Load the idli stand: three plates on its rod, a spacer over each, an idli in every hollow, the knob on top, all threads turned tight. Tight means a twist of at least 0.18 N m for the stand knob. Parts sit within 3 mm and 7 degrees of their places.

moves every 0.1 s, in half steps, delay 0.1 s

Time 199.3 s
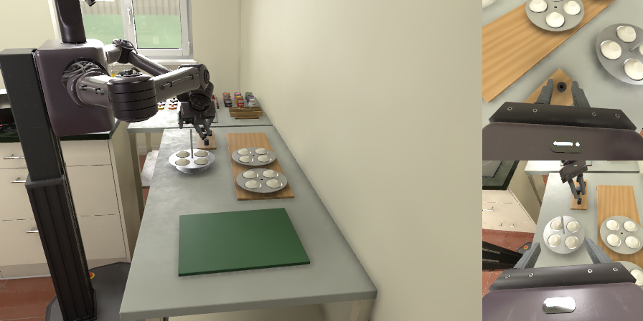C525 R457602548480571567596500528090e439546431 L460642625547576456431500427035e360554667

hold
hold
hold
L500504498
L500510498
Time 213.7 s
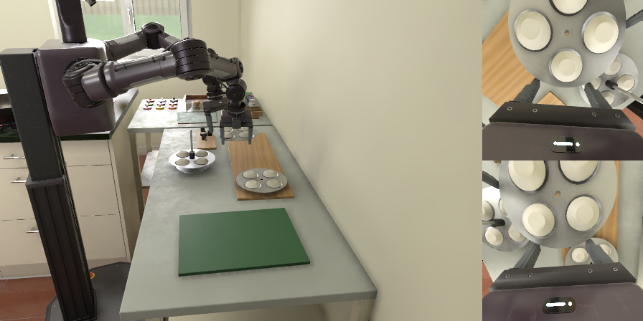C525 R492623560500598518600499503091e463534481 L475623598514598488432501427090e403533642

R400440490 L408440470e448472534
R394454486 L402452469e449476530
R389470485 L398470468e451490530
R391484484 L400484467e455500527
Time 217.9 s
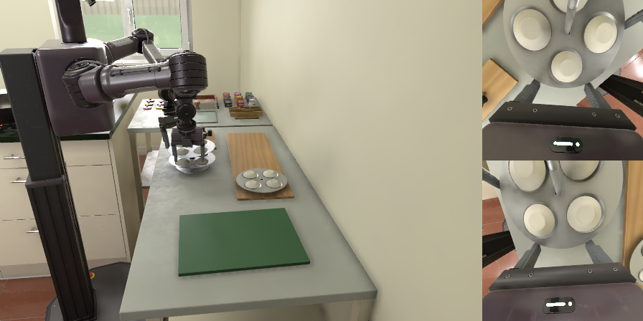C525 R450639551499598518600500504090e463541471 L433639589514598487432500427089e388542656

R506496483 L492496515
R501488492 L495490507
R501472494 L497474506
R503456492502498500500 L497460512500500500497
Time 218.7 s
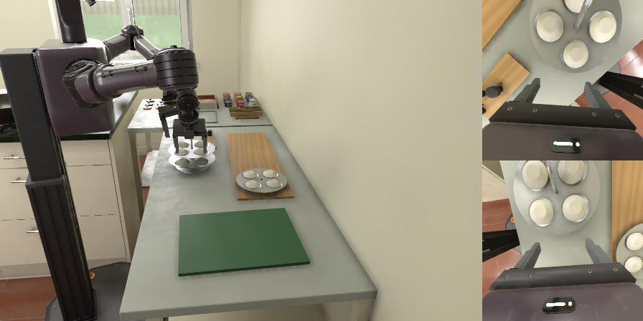C525 R453626546497597526600501507090e457537457 L433629598517597484431500427086e374539662

R509446505533486506500 L545512589486500485500
R509450505533486506500 L547514589486500484488
R506452503535486506500 L544514587486500485500
R506452503533488506500 L542512586486500485491
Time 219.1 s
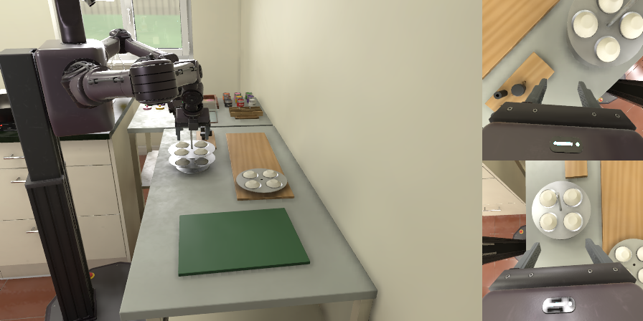C525 R455613547490587548598502518090e448541440 L442630617527593474431500427060e359544666

R506456501529490505500 L542512584486500484500
R504462502525490503500 L542512586486500484492
R502474502518492502500 L542512588486500484500
R500486500510496503500 L542512586486498485493e522508497
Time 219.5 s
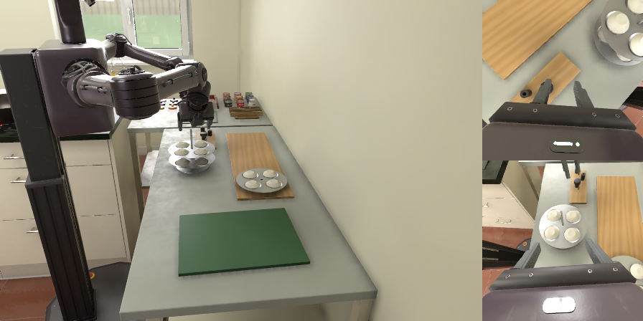C525 R457604547482574565596500527090e440546432 L452633636537586464431499428043e355548667

L539512578488500487500e530508499
L536512564490500487500e532510498
L519522540
L508526515498500496500
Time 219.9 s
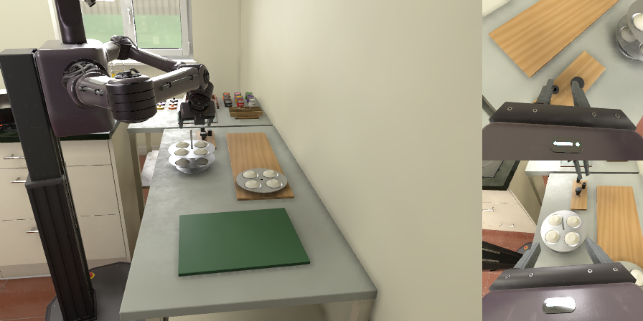C525 R457602548480571568596500529090e439547431 L461636653545578456431499428036e359551667

R498500498 L500522500
L498512498
L498504498
L498502498
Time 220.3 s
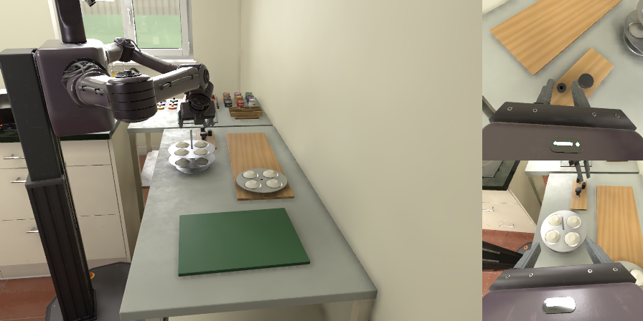C525 R457602548480571568596500528090e439547431 L462641656546576455431500428036e362553667

hold
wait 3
L500498498
R500500498
L500498496
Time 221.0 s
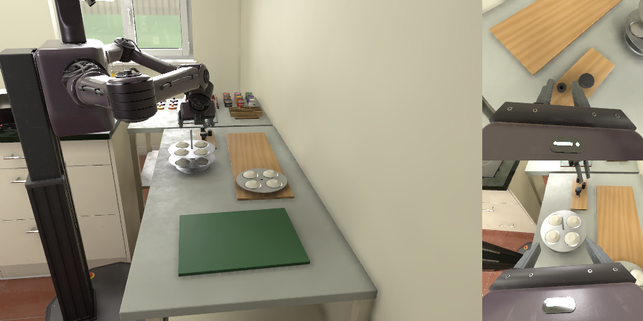C525 R457602548480571568596500528090e439547431 L462642655546577455431500428036e362553667

hold
hold
hold
R498498498 L498502500
L500510500
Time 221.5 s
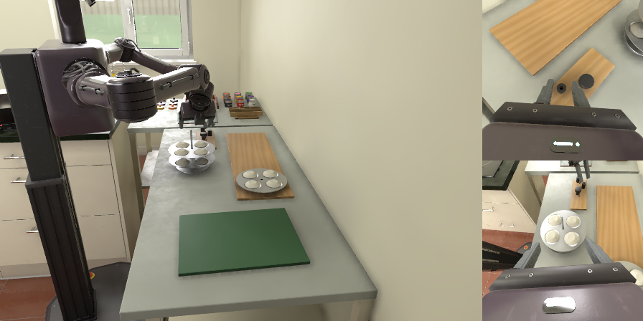C525 R457602548480571568596500528090e439547431 L462642655546577455431500428036e362553667

L500520498
L500528498
L498524498
L498514498
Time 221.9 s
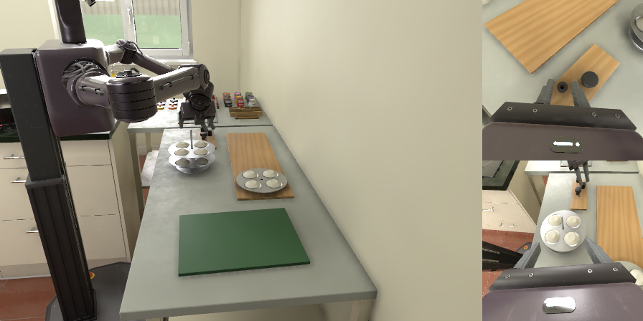C525 R457602548480571568596500528090e439547431 L462647655546577455431500428036e364555666

hold
hold
L498498500500498500484
hold
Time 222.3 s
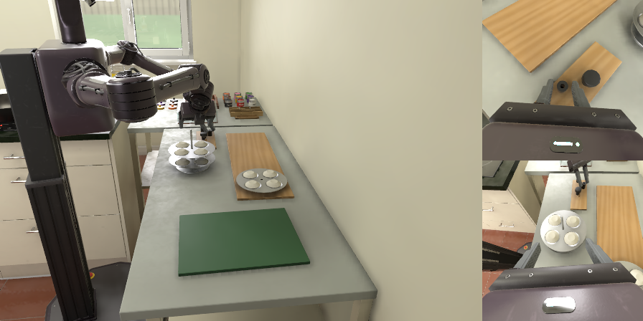C525 R457602548480571568596500528090e439547431 L462648655546577455431500428036e364556666

L498498498
hold
hold
hold
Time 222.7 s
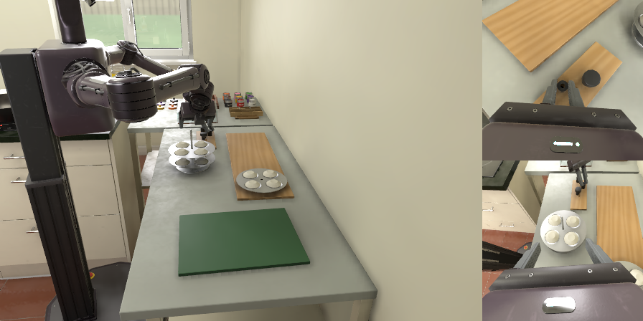C525 R457602548480571568596500528090e439547431 L462648655546577456431499427021e364556666

L500498498500500498490
hold
L498496498
L498492498
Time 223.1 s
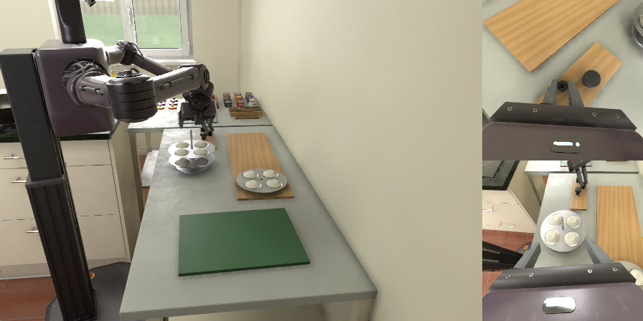C525 R457602548480571568596500528090e439547431 L462648655547576455431500427021e364556666

L498488498
L498476498
L498460498
L497440490500502502500
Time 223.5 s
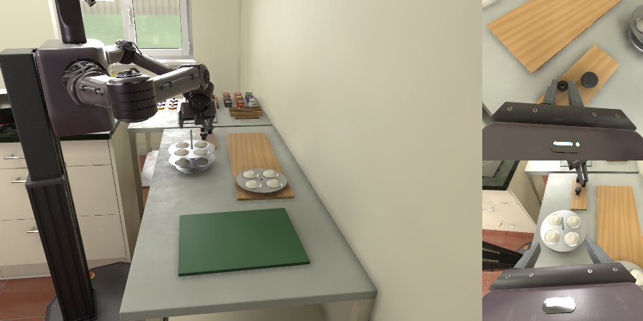C525 R457602548480571568596500528090e439547431 L462644655547576456431500427021e363555667

L495428476
L491436443500504500500e480478502
L486452413500506500500e482482502
L484458399500506500500e484490502
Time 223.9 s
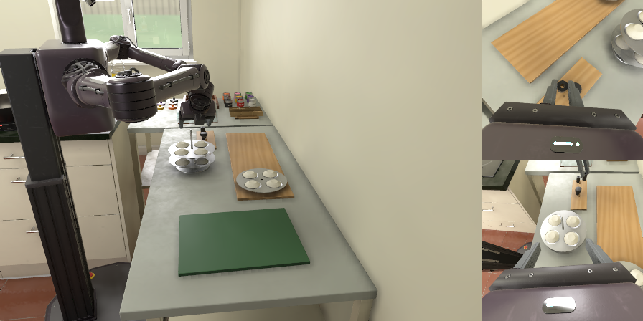C525 R457602548480571568596500528090e439547431 L461631647546576455430500429021e358550667

L484460397500506500500e490492501
L484462397500506500500e498488500
L484460399500506500500
L484460399500508500500
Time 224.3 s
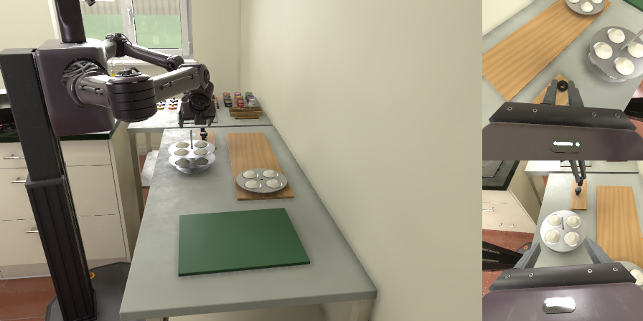C525 R457602548480571568596500528090e439546431 L458623625544577453427500432021e354548667

L484460397498508500500
L484460397498506500500
L484460399500506500500
L484460399500506500500e538478494
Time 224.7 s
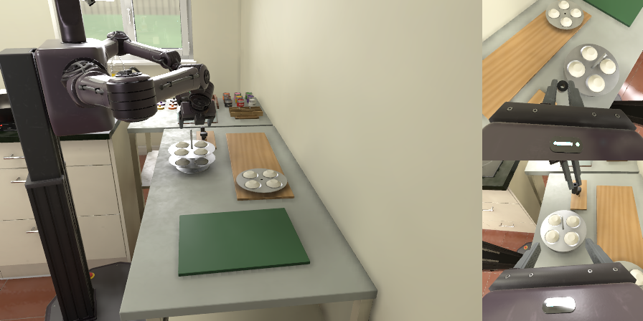C525 R457602547480571568596500528090e439546431 L455614602541577451424500435021e357546667

L484462399500506500500e547476488
L482462401500506500500e551478486
L483466407500506500500e552478484
L488484431498506498500e541482485
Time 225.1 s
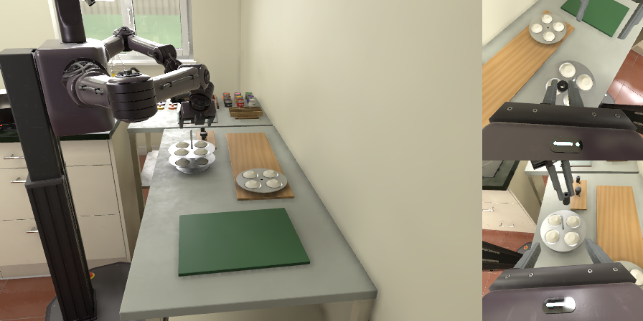C525 R457602547480571568596500528090e439546431 L452606581539577449421500439021e367541665

L493504457498504498500e529496491
L494512481
L496512496500500500500
hold
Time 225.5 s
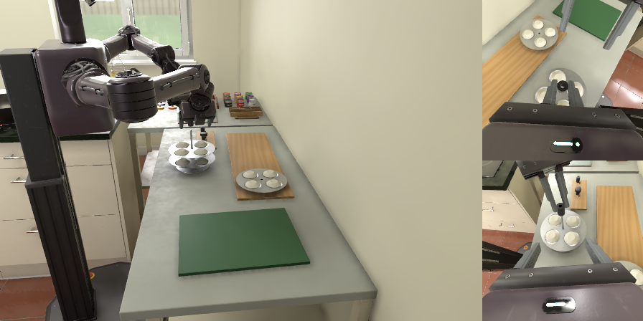C525 R457602547480571568596500528090e439546431 L451607572538576448420500441021e373539662

hold
hold
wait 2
L498500502
hold
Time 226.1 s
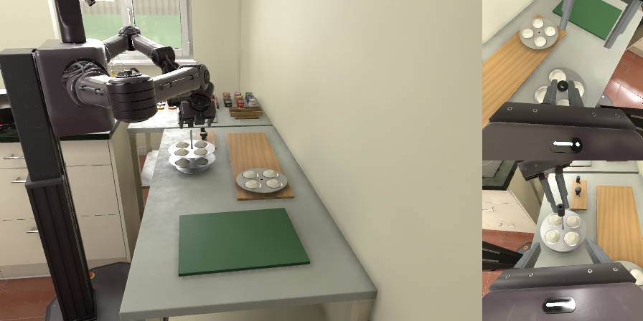C525 R457602547480571568596500528090e439546431 L451607572538576448420500441021e373540662

hold
hold
L496502500
L496506500
L498508500
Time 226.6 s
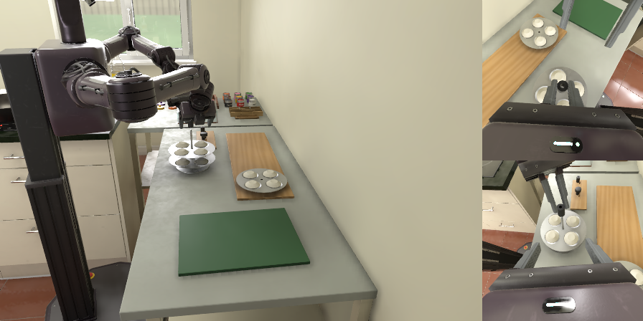C525 R457602547480571568596500528090e439546431 L450608573538577448420500440021e373540663

L498506500
L498504500
hold
hold
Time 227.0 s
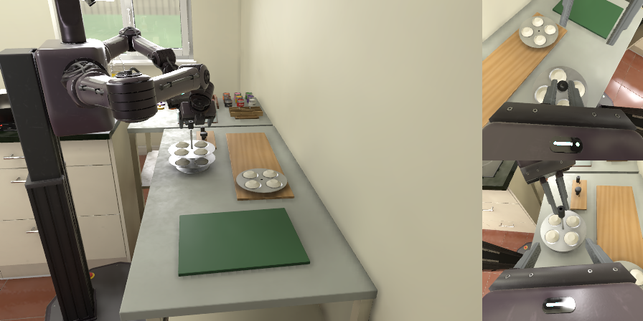C525 R457602547480571568596500528090e439546431 L451609573538577448420500440021e374541663

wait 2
L498500498
L498504498
L496506498
L496508500
L498508500
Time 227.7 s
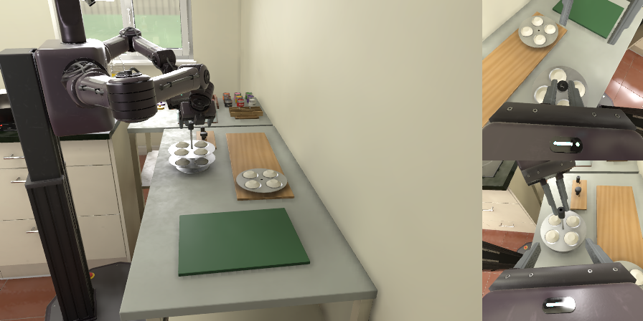C525 R457602547480571568596500528090e439546431 L450610572538577448420500441021e374541663

L498506500
hold
hold
hold
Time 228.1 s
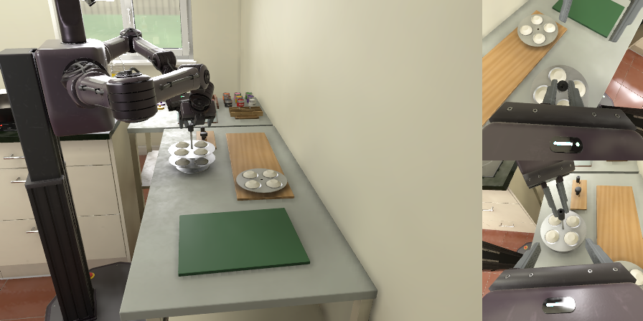C525 R457602547480571568596500528090e439546431 L450612572538576448420500440021e374542663

L498502500
L498510500
L498528500
L498546500
L498558500
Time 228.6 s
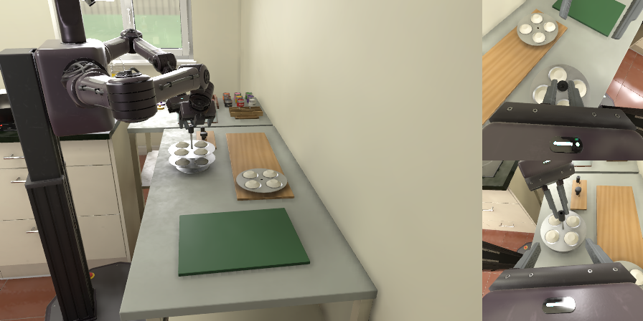C525 R457602547480571568596500528090e439546431 L450615572538577448420500441021e375543663

L496564500e516524496
L496552500
L498536500
L498522500
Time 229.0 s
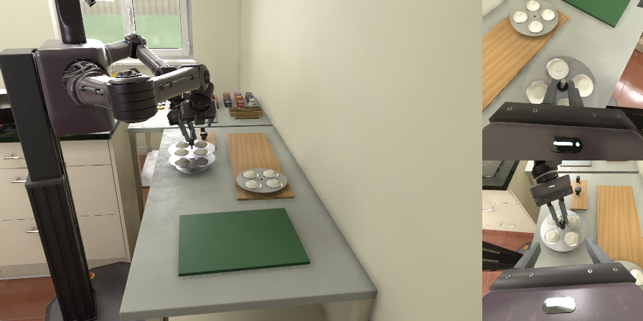C525 R457602547480571568596500528090e439547431 L450628572538577448420500441021e378548662

L496512500500500500515
hold
L498500500
hold
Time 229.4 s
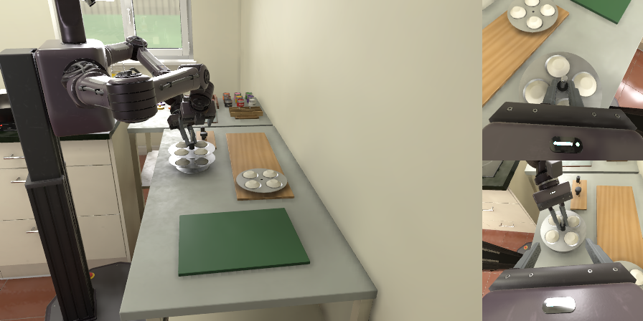C525 R457602547480571568596500528090e439547431 L450631572538576448420500441023e378550662

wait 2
L498498500
L496496502
L495492505
L489480511
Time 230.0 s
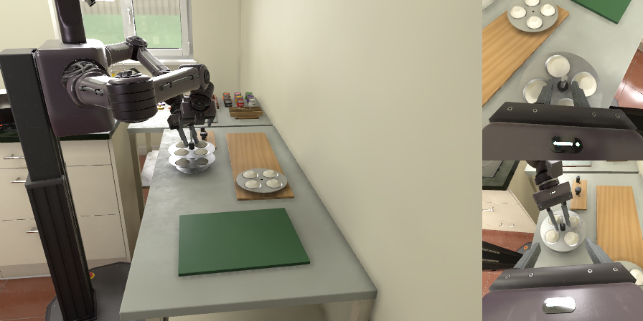C525 R457602547480571568596500528090e439547431 L450631572538577448420500441036e378550662

L484468520
L475452529
L474436533
L479424525e455470507
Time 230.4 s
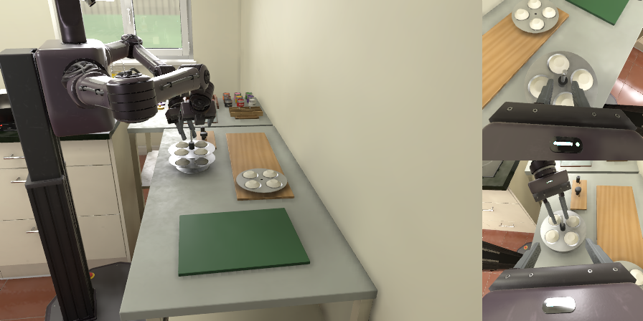C525 R457602547480571568596500528090e439547431 L447624577538576448420500440036e371548664

L489420511e474468501
L496434502e486474500
L498452500
L498472498
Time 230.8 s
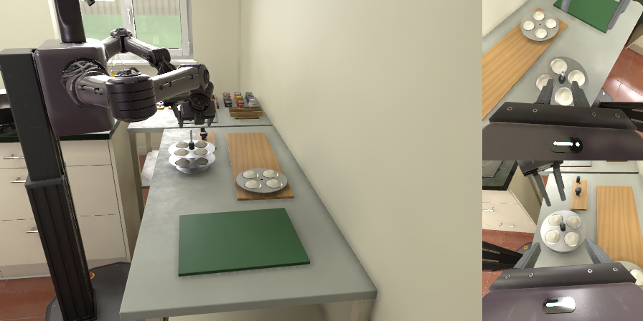C525 R457602547480571568596500528090e439546431 L445608580538576448420500440036e363542666

L498486500
L498494500
hold
hold
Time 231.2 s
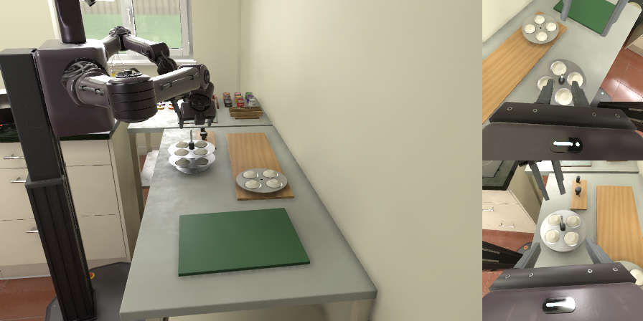C525 R457602547480571568596500528090e439547431 L445605580538577448420500440036e362541666

B500499499
B498491495
B494477487
B490464480
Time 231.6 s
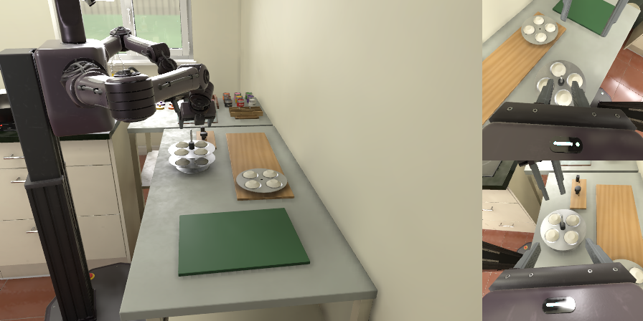C525 R458602545481571567596500527090e439547429 L445605578538576447419500441036e363541664

B489457476
B489459477
B492469482
B496486492
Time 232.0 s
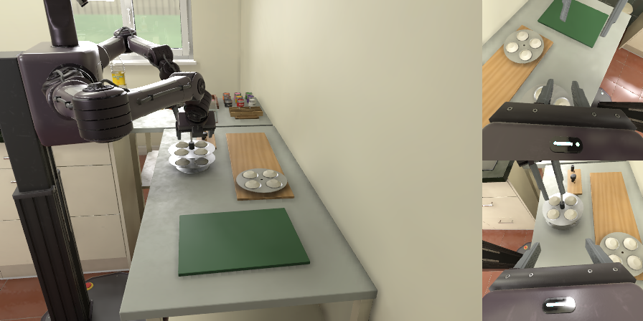C525 R460602516485570570598500521090e433547406 L450604550534577446415500447036e374540646

hold
hold
hold
hold
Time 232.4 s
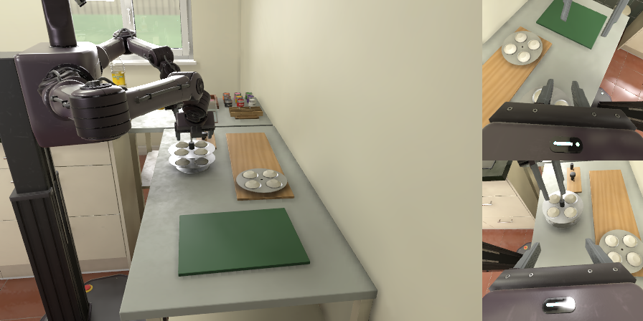C525 R460602518486571569598500520090e433546402 L450605552534576445415499447036e374541642

hold
hold
hold
hold
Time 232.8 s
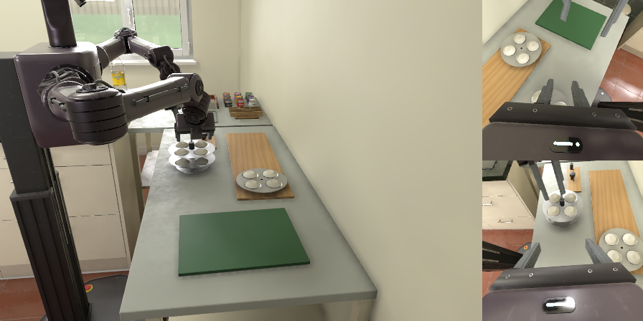C525 R460602515486571569598500520090e432547402 L450604549534577445415500448036e375541642

hold
R500502500 L500502502
R508506497498502500500 L506504499502500502506
R524516495492504499500 L520514500506498503500
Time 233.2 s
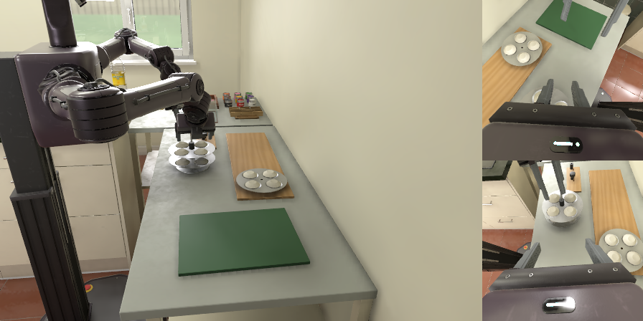C525 R461603516486571569598500520090e432547402 L451605550534577445415500448036e375541642

R541526493486506498500 L536524502509496505515
R564540493482508498500 L557538503513494509500
R579552491478510499500 L571548506516494512514
R587558490474510499500 L579554507518494514500e596486442
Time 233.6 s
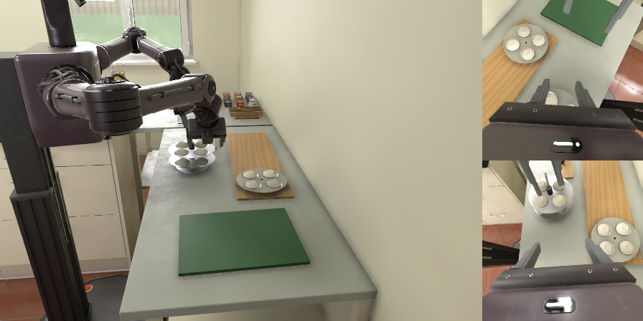C525 R472610515490579561599501515090e438545407 L461612551531583453417499445057e386539638

R589560488471512497500e556478568 L581556507520492514509
R589560486471514495500 L583556506521492512500
R589556486471512495500 L581556507520492512510
R589558488471512497500 L582556509520492514500
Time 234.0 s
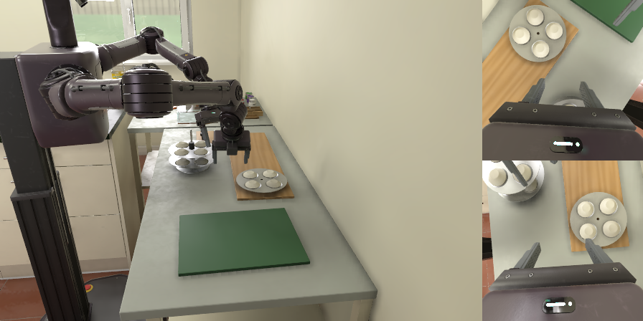C525 R492623512496590544600502506090e450541420 L480625552523591467420499441076e406537624

R591558487471512497500 L584556508520492514509
R587558488473512497500 L578554509520494512500
R575554489477510497500 L567552506517494510500
R549550492484508498500 L543546505511496507500
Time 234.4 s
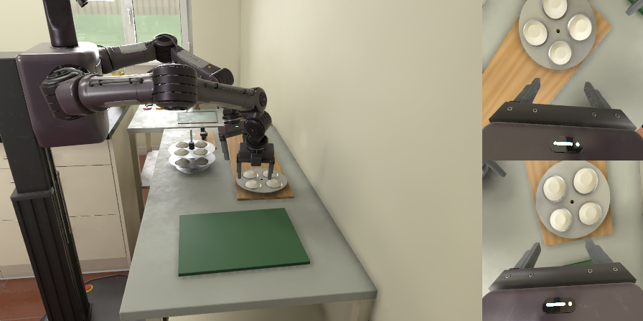C525 R512637509499597525600501497090e460543440 L498637554514597481423499437088e423542603

R524542495490504497500 L519538504506498501500
R506528499e507514527 L504526504502498500500
R498512502e504504516 L498512502
R496502500
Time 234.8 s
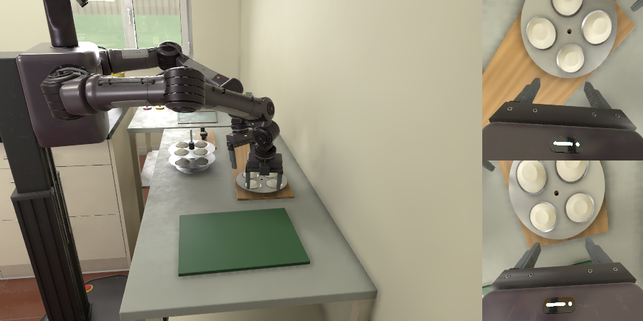C525 R518645508501598519600500494090e463546450 L503645554512598485424499435088e428548592

L496502502
R498500500500502500500
hold
hold
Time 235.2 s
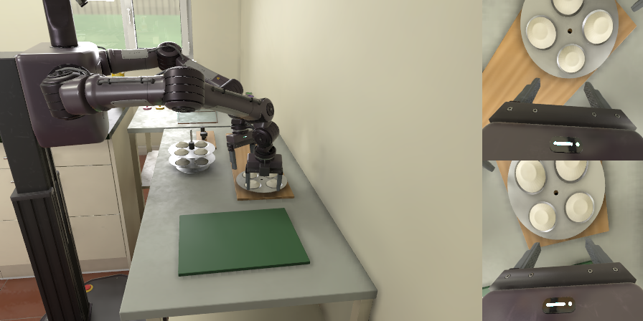C525 R518645508501598519600500494090e463546451 L503645554512598485424500435088e429549592

hold
R494496503 L494496501
hold
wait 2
R496504500 L496504500
